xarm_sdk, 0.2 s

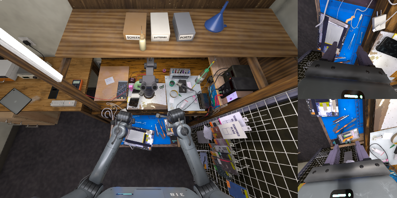R 342 -141 242, -1 0 -100, 100 -1 -1, 50. L 343 137 189, 0 0 -100, 100 0 0, 62. Base. Camera 216 0 1017, 36 0 -93, 0 -100 0
right.set_servo_cartesian([342.0, -141.3, 242.0, -179.7, 0.0, 89.4])
right.set_gripper_position(451)
left.set_servo_cartesian([343.5, 137.0, 189.4, -179.9, 0.1, 89.8])
left.set_gripper_position(560)
base.move(0.0, 0.0, 0.0)

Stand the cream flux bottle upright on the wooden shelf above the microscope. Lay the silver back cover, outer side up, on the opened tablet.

right.set_servo_cartesian([342.1, -140.2, 241.9, -179.7, 0.0, 89.4])
left.set_servo_cartesian([343.5, 138.0, 189.6, -179.9, 0.1, 89.8])
base.move(-5.1, 32.6, -0.5)
